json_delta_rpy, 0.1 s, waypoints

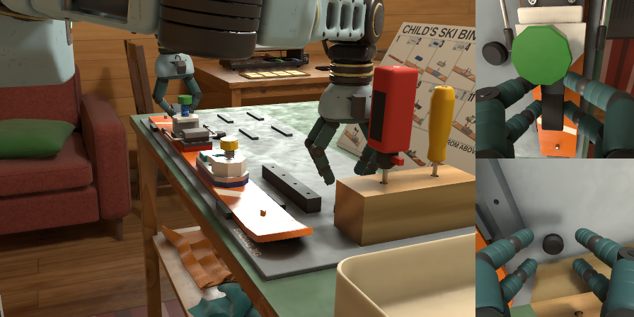R 491 -318 888, 0 0 -100, 97 -26 0, 40, tips 19 -28 131, 19 28 131, -19 28 131, -19 -28 131. L 351 166 890, 7 2 -100, -100 4 -7, 17, tips 19 14 128, 19 -19 131, -19 -18 131, -19 15 129. Base. Camera 89 -955 1140, 32 90 -30, 94 -34 0

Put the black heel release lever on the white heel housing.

{"right": {"position": {"x": -0.5, "y": -0.3, "z": 0.3}, "thumb": {"thumb_x": 0.0, "thumb_y": -0.1, "thumb_z": 0.0}, "index": {"index_x": 0.0, "index_y": 0.2, "index_z": 0.0}, "middle": {"middle_x": 0.0, "middle_y": 0.7, "middle_z": 0.0}, "ring": {"ring_x": 0.0, "ring_y": -0.1, "ring_z": 0.0}}, "left": {"position": {"x": 0.0, "y": -0.1, "z": 3.6}, "rotation": {"roll": -0.9, "pitch": -0.1, "yaw": 0.0}, "grip": 0.02, "thumb": {"thumb_x": 0.0, "thumb_y": -25.9, "thumb_z": -13.8}, "index": {"index_x": 0.0, "index_y": 43.5, "index_z": -30.9}, "middle": {"middle_x": 0.0, "middle_y": 42.0, "middle_z": -29.0}, "ring": {"ring_x": 0.0, "ring_y": -39.1, "ring_z": -28.0}}, "base": {"forward": 0.0, "left": 0.1, "turn_left": 0.0}}
